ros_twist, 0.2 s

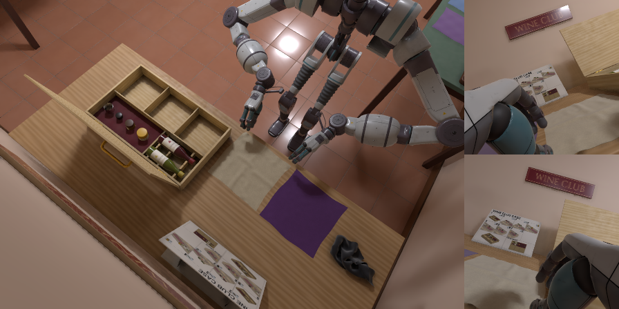R 623 -108 889, 59 29 -75, 80 -12 59, 30, tips 21 33 154, 30 83 155, 5 83 154. L 626 158 890, 57 -27 -78, -81 1 -59, 30, tips 21 -33 153, 30 -83 154, 6 -83 154. Base. Camera 1327 168 2197, -37 -18 -91, -59 81 8

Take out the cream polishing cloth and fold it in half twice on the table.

right_twist: {linear: {x: -0.003, y: 0.004, z: 0.010}, angular: {x: 0.00, y: -0.01, z: -0.01}}
right_gripper: {position: 0.030}
right_thumb: {thumb_x: 0.000, thumb_y: 0.000, thumb_z: 0.000}
right_index: {index_x: 0.000, index_y: 0.000, index_z: 0.000}
right_middle: {middle_x: 0.000, middle_y: 0.000, middle_z: 0.000}
left_twist: {linear: {x: -0.004, y: -0.003, z: 0.009}, angular: {x: 0.00, y: 0.00, z: 0.00}}
left_gripper: {position: 0.030}
left_thumb: {thumb_x: 0.000, thumb_y: 0.000, thumb_z: 0.000}
left_index: {index_x: 0.000, index_y: 0.000, index_z: 0.000}
left_middle: {middle_x: 0.000, middle_y: 0.000, middle_z: 0.000}
cmd_vel: {linear: {x: 0.000, y: 0.000}, angular: {z: 0.00}}
